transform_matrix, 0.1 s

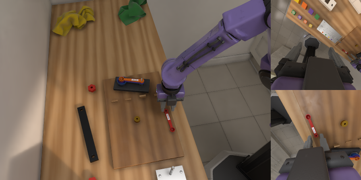R 331 -448 84, 3 3 -100, 83 -56 0, 28. L 525 -20 346, 0 0 -100, 0 -100 0, 94. Base. Camera 681 -154 848, -32 -47 -82, -81 59 -2
right matrix: 0.558 0.829 0.026 0.331 0.829 -0.559 0.033 -0.448 0.041 0.003 -0.999 0.084; gripper: 0.028
left matrix: 1.000 0.000 0.000 0.525 0.000 -1.000 0.000 -0.020 0.000 0.000 -1.000 0.346; gripper: 0.094
base: 0.000 0.000 0.000

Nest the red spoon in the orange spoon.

right matrix: 0.417 0.909 0.021 0.330 0.907 -0.418 0.045 -0.437 0.050 0.000 -0.999 0.066
left matrix: 1.000 0.000 0.000 0.525 0.000 -1.000 0.000 -0.021 0.000 0.000 -1.000 0.346
